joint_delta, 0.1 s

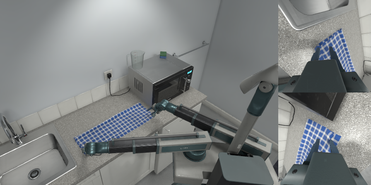R joints -61 113 116 -12 -53 91, 463 484 970, 44 44 -78, -30 -75 -59, 35. L joints 101 119 121 34 -70 9, 28 903 969, 44 43 -79, 75 30 59, 32. Torso joints 668. Camera -704 448 2107, 78 9 -62, 12 -99 0

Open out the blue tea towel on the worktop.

R494510509510469353491 L482503503467493380496
